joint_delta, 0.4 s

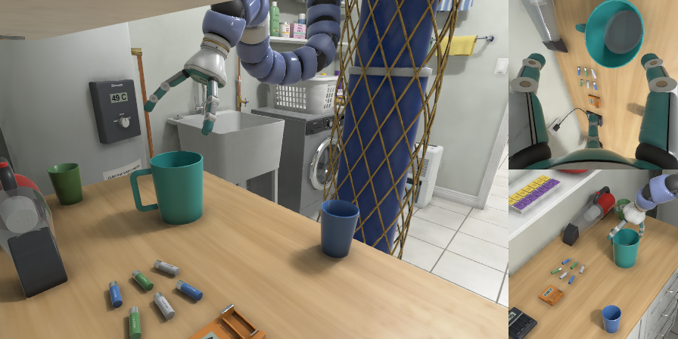R joints -43 14 31 23 43 -36 -110, 863 4 240, 48 0 -88, -71 59 -39, 142, tips 0 -82 147, 71 41 147, -71 41 147. Torso joints 708. Camera 1182 528 362, -65 -67 -36, -72 70 1

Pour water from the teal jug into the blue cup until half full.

R569461520539547531420500t500500500i500500500m500500500
